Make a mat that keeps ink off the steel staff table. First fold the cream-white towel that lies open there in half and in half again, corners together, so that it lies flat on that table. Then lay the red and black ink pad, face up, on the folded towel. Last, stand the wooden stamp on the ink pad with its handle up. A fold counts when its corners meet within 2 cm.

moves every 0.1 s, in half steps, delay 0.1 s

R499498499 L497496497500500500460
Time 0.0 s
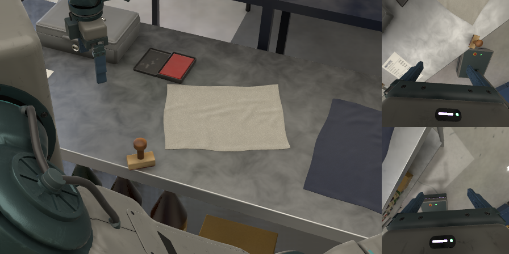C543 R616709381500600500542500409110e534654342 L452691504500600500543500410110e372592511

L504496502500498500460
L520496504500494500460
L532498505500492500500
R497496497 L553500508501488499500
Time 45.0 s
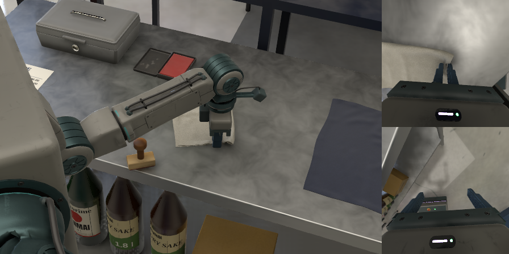C543 R616735381500600500542500409110e534681342 L522741497500600506502506400010e443702453

L497504503
L497504503500500500490
L497504503
hold
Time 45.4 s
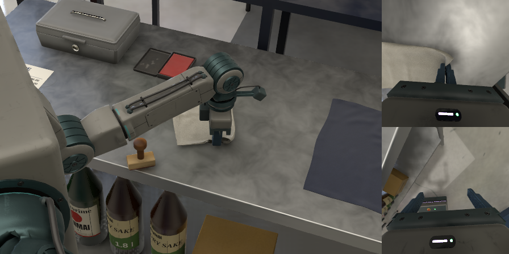C543 R616735381500600500542500409110e534681342 L522741497500600505502505400003e443702454

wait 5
L499498499
L499494493497500500500
L499492482492500500500
L500490473489500500500
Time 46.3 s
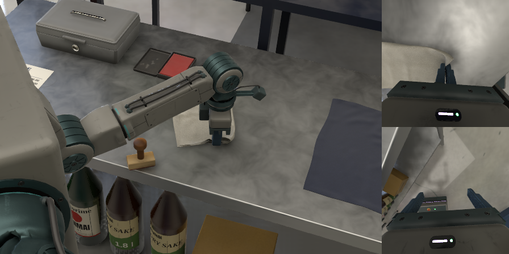C543 R616735381500600500542500409110e534681342 L522741497500600505502505400003e442702454

L500490467489500500500
L500492467489500500500
L500496476
hold
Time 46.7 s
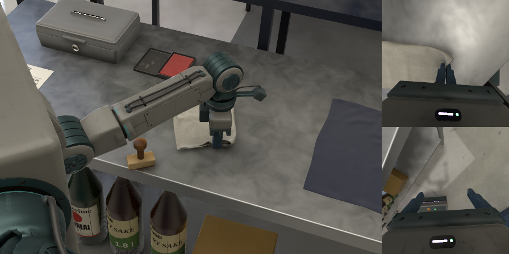C543 R616735381500600500542500409110e534681342 L522740493500600499502499400003e442702453

L499498493
hold
hold
hold
L499494501480500499500
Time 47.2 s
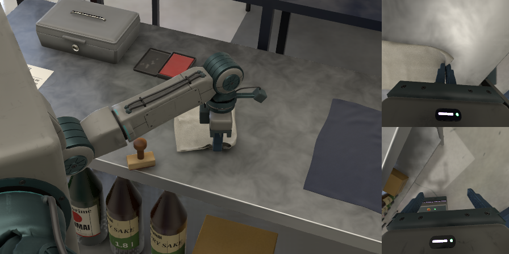C543 R616735381500600500542500409110e534681342 L522740491500600497502497400003e442702453

L498490504460500498500
L498486510445502499500
L498484515439502499500
L498480518435504497500
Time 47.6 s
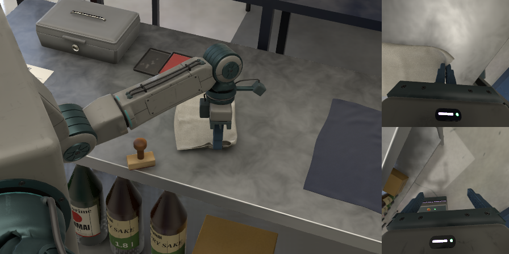C543 R616735381500600500542500409110e534681342 L522739492500597477501477403003e443699459

L496480523432502497500
L496480525435502497500
L497484530441500498500
L499488534452498498500
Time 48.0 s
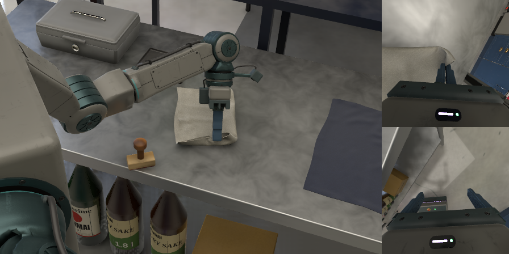C543 R616735381500600500542500409110e534681342 L522737496500583444500444417003e447691472

L499492537463498499500
L497496538475498499500
L497498538483500499500
L496500539493500501500
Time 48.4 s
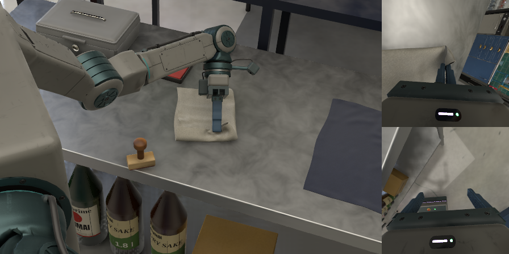C543 R616735381500600500542500409110e534681342 L522736501501570429500429430003e455682480

L496500539503500500500
L496500528
hold
hold
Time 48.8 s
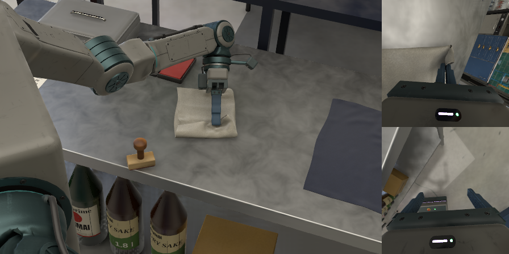C543 R616735381500600500542500409110e534681342 L522737508501569428500428431003e460675484

hold
hold
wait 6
L498492510508498500500
L498490527517496501500
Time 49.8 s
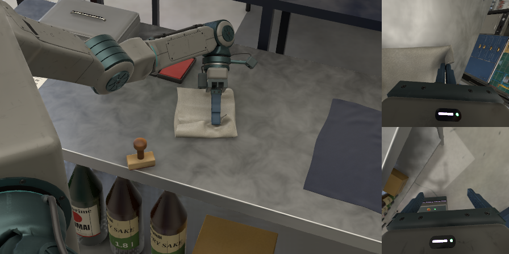C543 R616735381500600500542500409110e534681342 L522737508501569428500428431003e460675485

L497482547525496501500
L495474559531498501500
L496468569534498501500
L496466575534500501500
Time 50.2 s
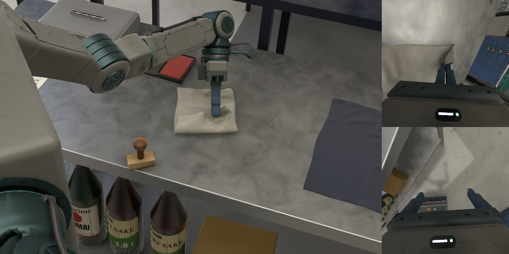C543 R616735381500600500542500409110e534681342 L522735516501579438502438421003e458675486

L496466578531500501500
L496468578528500501500
L496474572525500501500
L496484566523500501500
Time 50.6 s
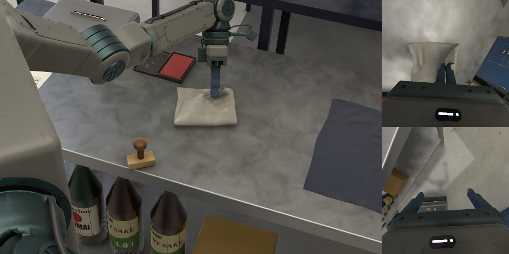C543 R616735381500600500542500409110e534681342 L521730527501587450502450413003e458672489

L496500555520500501500
L498510542516500499500
L498512524511500500500
L498506513
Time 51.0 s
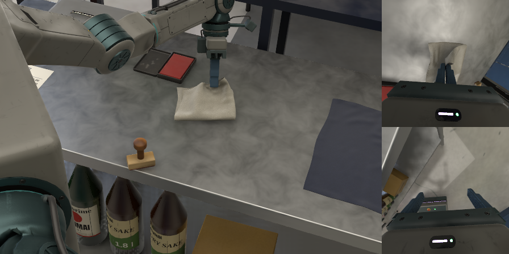C543 R616735381500600500542500409110e534681342 L521730537501592460502460408003e460667492

hold
hold
hold
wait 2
L497496508503506500500
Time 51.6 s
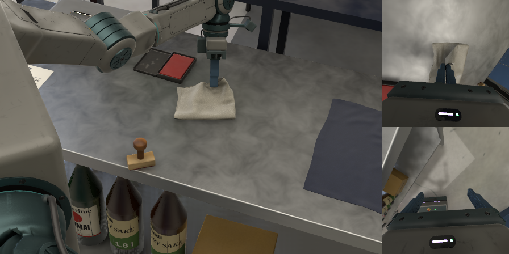C543 R616735381500600500542500409110e534681342 L521731539501593462502462407003e461666492

L498498521504510499500
L498508524507512499500
L498516518510510499500
L498526510513506499500
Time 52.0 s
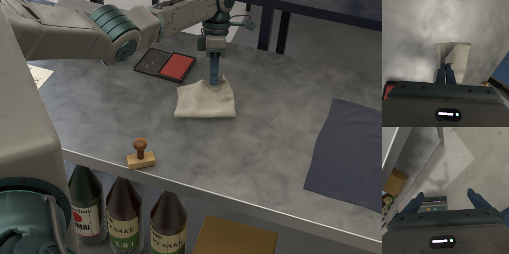C543 R616735381500600500542500409110e534681342 L521732542499593464498464407003e464663493

L497526506513504499500
L497520503
hold
hold
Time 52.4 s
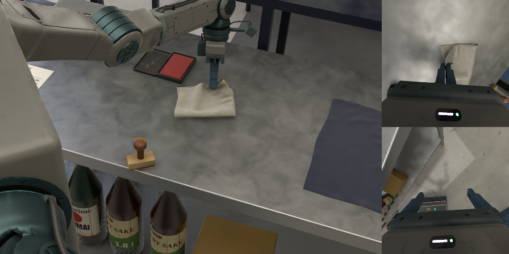C543 R616735381500600500542500409110e534681342 L521737543499595469495469405003e464663492

hold
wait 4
L497494497500500500517
hold
hold
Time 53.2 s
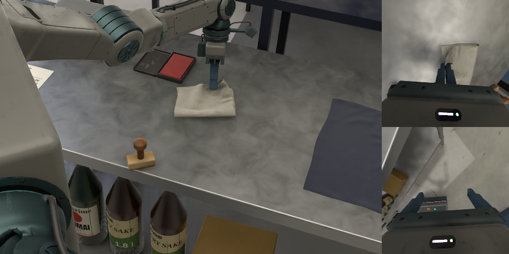C543 R616735381500600500542500409110e534681342 L521737544499595470495470405003e465663492

L497496497
hold
hold
hold
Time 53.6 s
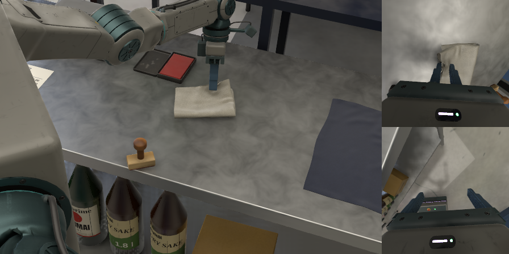C543 R616735381500600500542500409110e534681342 L521737544499595470495470405020e465662493

hold
L497492497500498500500
L494472500503494500500
L490452504503488500500
L475444517508468500500
L462448533513446502540
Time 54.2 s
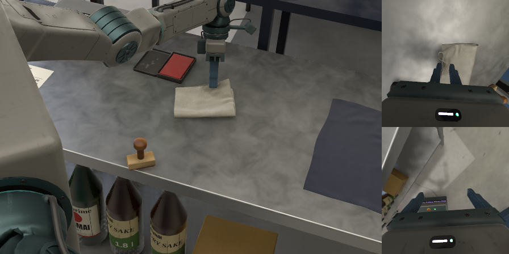C543 R616735381500600500542500409110e534681342 L521734545500596471498471404020e463664493

L450464543517430503540
L449478548518422505540
L449490548520420506540
L449498548519420509540
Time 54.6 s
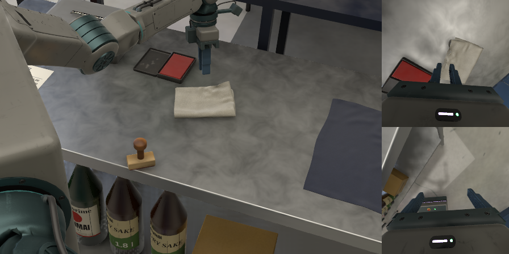C543 R616735381500600500542500409110e534681342 L514728551506598480530479407020e450670494

L446500547518420511540
L443502547515418513539
L440504550514420515500
L442508549511426515500
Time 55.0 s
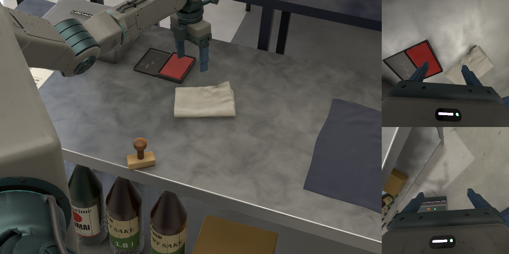C543 R616735381500600500542500409110e534681342 L507728558507599491564489424084e441673496

L447514540508442512500
L461518528505460509500
L475514515504476504500
L487506507
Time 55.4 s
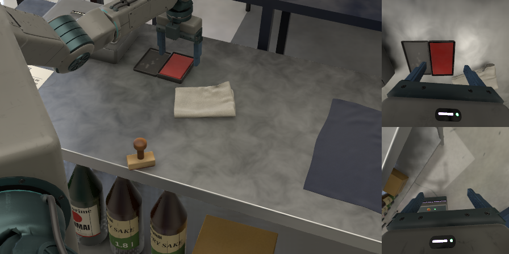C543 R616735381500600500542500409110e534681342 L498731566501600499589498455094e439672497

hold
hold
hold
L499514496
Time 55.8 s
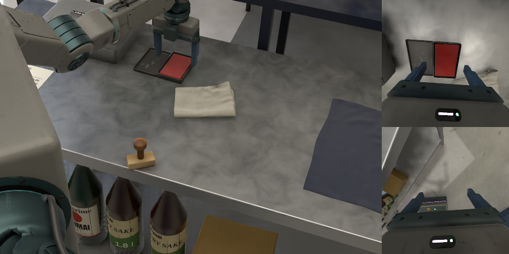C543 R616735381500600500542500409110e534681342 L496732568500600500592500460094e438672497

L499532496500498500500
L500540494500496500500
L500536497
L499524496
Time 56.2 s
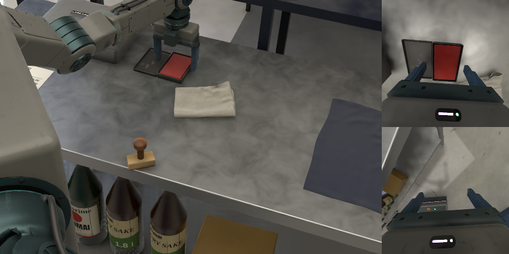C543 R616735381500600500542500409110e534681342 L497737567500600500592499461094e440672497

hold
hold
L497496497501500501468
hold
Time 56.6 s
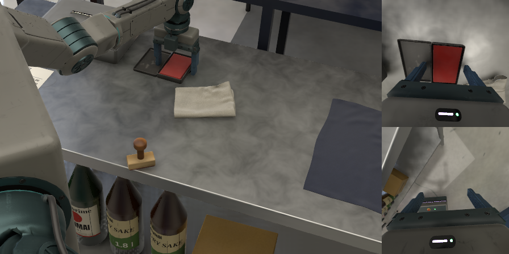C543 R616735381500600500542500409110e534681342 L497740567500600500592500462094e441672496

hold
hold
L500496497
hold
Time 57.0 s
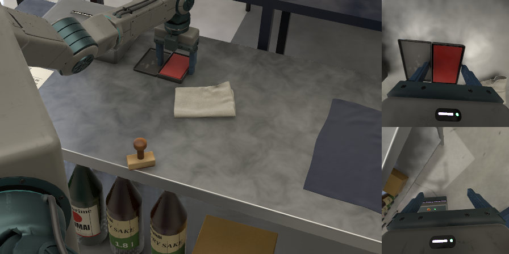C543 R616735381500600500542500409110e534681342 L496740567500600500592500462075e441672496

hold
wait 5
L500472494
L508448488500496500500
L528430463500486500500
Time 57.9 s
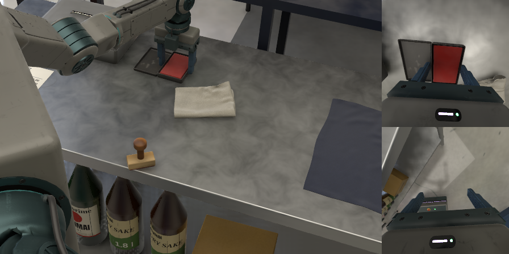C543 R616735381500600500542500409110e534681342 L497739567500600500592500462075e441672496

L554430431500476500500
L579448403500464500500
L595468385500458500500
L598486382499456499500
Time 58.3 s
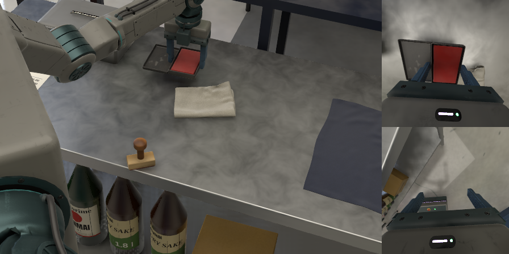C543 R616735381500600500542500409110e534681342 L505729557500600500597500475075e440675494

L592496390499460499500
L577508407499468499500
L561518425500476500500
L540526449
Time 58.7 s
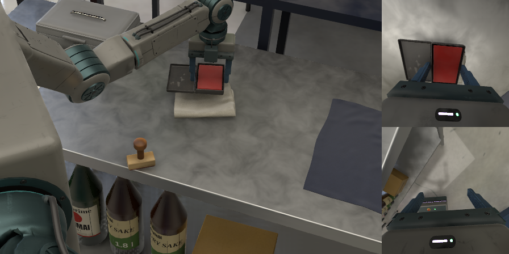C543 R616735381500600500542500409110e534681342 L520729540500600500600500496075e448681485

L522530471
L509522486
hold
hold
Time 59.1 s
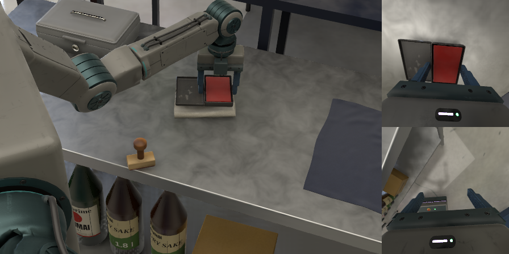C543 R616735381500600500542500409110e534681342 L524734536500600500600500500075e451683480

hold
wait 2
L500498494
L500500492
L502504490
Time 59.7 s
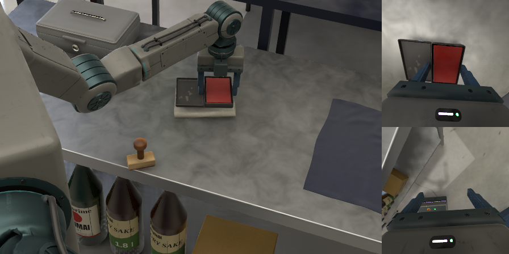C543 R616735381500600500542500409110e534681342 L524734535500600500600500500075e452684480

L502506490
L503508492
L503510492
L503510494
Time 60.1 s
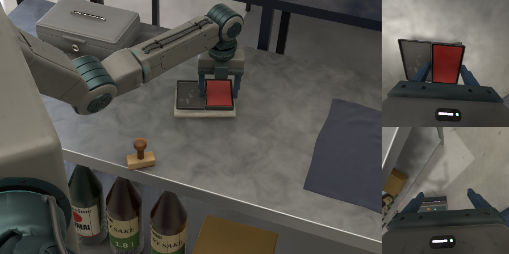C543 R616735381500600500542500409110e534681342 L524736534500600500600500500075e452684479

L502510496
L500510497
L499512496
L497512497
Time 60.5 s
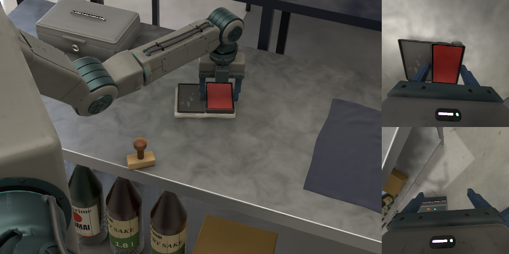C543 R616735381500600500542500409110e534681342 L525738534500600500600500500075e452684479

L497514497
L499494499
L499494499
hold
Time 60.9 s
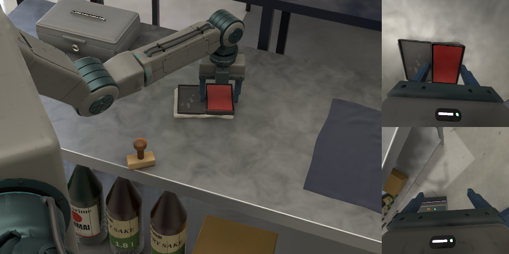C543 R616735381500600500542500409110e534681342 L525739534499600500600501500075e453684478

hold
hold
hold
L497498497500500500513
hold
